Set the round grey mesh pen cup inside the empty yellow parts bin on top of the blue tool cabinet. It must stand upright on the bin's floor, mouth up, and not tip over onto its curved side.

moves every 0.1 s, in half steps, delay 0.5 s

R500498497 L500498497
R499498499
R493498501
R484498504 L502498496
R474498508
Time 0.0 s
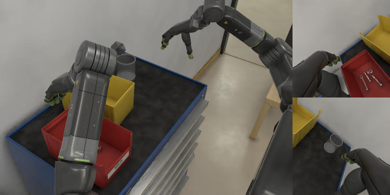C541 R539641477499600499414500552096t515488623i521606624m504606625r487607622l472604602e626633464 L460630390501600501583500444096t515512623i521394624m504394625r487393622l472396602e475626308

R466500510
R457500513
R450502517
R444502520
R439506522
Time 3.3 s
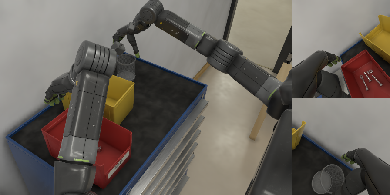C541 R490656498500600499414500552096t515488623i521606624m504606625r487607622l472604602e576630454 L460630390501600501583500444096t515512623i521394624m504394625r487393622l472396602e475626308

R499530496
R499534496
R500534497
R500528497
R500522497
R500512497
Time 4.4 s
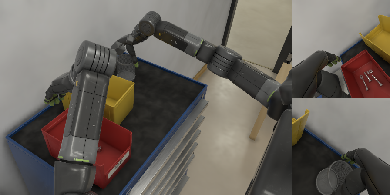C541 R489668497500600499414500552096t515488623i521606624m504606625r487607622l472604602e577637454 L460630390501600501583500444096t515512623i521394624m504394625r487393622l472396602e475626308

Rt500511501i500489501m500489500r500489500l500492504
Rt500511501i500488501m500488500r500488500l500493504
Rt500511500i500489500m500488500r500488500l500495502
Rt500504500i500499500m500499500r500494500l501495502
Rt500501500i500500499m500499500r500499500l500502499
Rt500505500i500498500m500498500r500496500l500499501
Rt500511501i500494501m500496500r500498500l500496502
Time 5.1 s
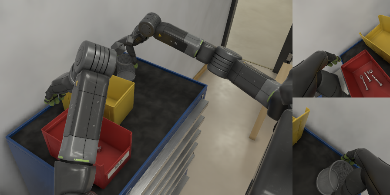C541 R489668497500600499414500552086t515496624i521596626m504598625r488598622l472598605e577637454 L460630390501600501583500444096t515512623i521394624m504394625r487393622l472396602e475626308

Rt500516500i500492501m500495500r500496500l501492503
hold
Rm500494500
Ri499492500
Rr500498500
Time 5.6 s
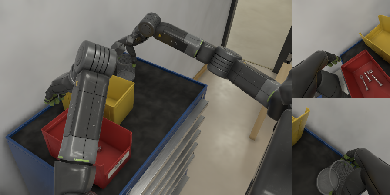C541 R489668497500600499414500552074t515502624i521591625m504592625r488589622l472595607e577637454 L460630390501600501583500444096t515512623i521394624m504394625r487393622l472396602e475626308

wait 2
R503490497
R503482494
R503468494
R503460494
R503454494
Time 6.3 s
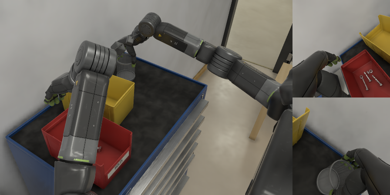C541 R489668497499600499414500552072t515504625i521591625m504591626r487587622l473588609e577637454 L460630390501600501583500444096t515512623i521394624m504394625r487393622l472396602e475626308

R503458494
R503464494
R502474496
R502486496
R503492497
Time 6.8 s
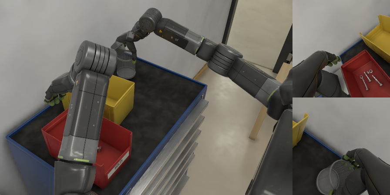C541 R489662497499600499414500552072t515504625i521590625m504591626r487587622l473588609e577634454 L460630390501600501583500444096t515512623i521394624m504394625r487393622l472396602e475626308

hold
hold
hold
R502492496
R502488496
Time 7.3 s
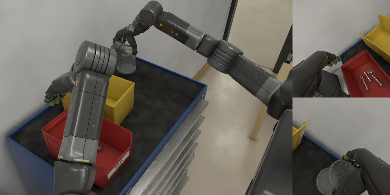C541 R490657497500600499414500552072t515504625i521590625m504591626r487587622l473588609e577631454 L460630390501600501583500444096t515512623i521394624m504394625r487393622l472396602e475626308

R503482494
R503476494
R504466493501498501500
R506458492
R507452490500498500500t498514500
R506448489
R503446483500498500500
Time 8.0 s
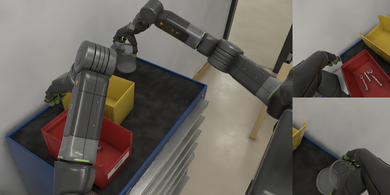C541 R490654497499600499414500552072t515504625i521590625m504591626r487587622l473588609e577630454 L460630390501600501583500444096t515512623i521394624m504394625r487393622l472396602e475626308

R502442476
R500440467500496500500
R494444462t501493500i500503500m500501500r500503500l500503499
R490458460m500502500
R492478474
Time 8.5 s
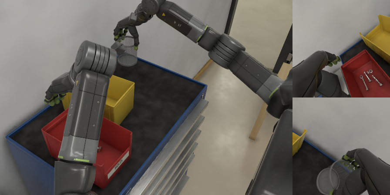C541 R491643495499600499414500550071t514504625i521589626m504591626r487587622l473588609e576624454 L460630390501600501583500444096t515512623i521394624m504394625r487393622l472396602e475626308

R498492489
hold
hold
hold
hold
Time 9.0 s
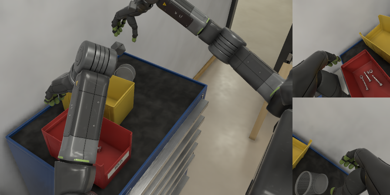C541 R489632487499600499413499549066t514506625i521587626m504588625r487589622l473591609e575619452 L460630390501600501583500444096t515512623i521394624m504394625r487393622l472396602e475626308

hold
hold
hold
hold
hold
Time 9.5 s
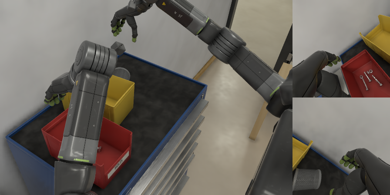C541 R489632487499600499413500549067t514506625i521588626m504588625r487589622l473591609e575619452 L460630390501600501583500444096t515512623i521394624m504394625r487393622l472396602e475626308

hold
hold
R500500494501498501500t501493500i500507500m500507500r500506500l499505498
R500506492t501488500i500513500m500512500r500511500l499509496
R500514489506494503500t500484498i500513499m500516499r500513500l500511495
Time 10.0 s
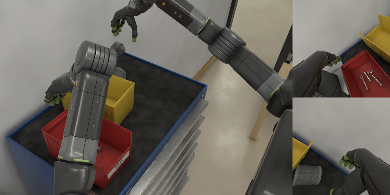C541 R489632487499600499413500549067t514506625i521588626m504588625r487589622l473591609e575619452 L460630390501600501583500444096t515512623i521394624m504394625r487393622l472396602e475626308

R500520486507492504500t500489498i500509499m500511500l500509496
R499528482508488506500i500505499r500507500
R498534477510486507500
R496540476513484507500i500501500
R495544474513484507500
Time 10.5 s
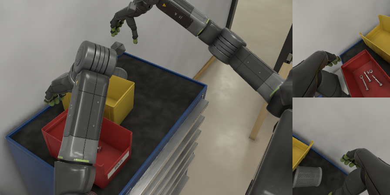C541 R489634486498600501412498547092t515493624i521600626m504600625r487600622l472600605e576620453 L460630390501600501583500444096t515512623i521394624m504394625r487393622l472396602e475626308

R494548473511482509500
R497550473512482510500
R495550474514482509500
R495550474514482509500
R494550476512480510500
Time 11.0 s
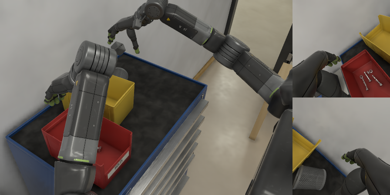C541 R488644482492599510407489536096t515488623i521605624m504606626r487607622l472603603e583630457 L460630390501600501583500444096t515512623i521394624m504394625r487393622l472396602e475626308

R494550479512482510500
R492544483511484509500
R492540483511486506500
R493534487510486505500e508514500
R493528490508488506500e508500503
